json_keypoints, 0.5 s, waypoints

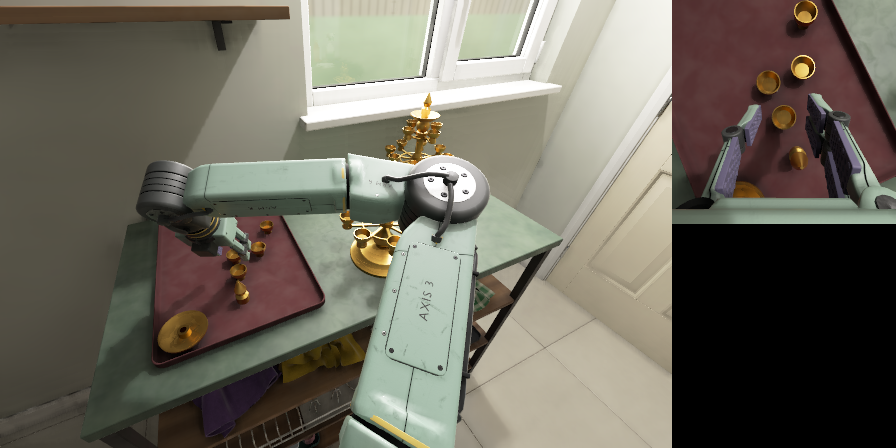R 691 225 101, 48 0 -88, 0 -100 0, 50. Base. Camera 242 -1 522, 79 -1 -62, -1 -100 0
{"arm": {"points": [633.4, 225.0, 206.0, 690.7, 260.3, 100.6, 690.9, 189.9, 100.6]}, "base": [0.0, 0.0, 0.000]}

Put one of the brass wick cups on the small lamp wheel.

{"arm": {"points": [633.5, 224.6, 142.8, 691.4, 258.8, 37.9, 692.2, 191.5, 37.9]}, "base": [0.0, 0.1, 0.000]}
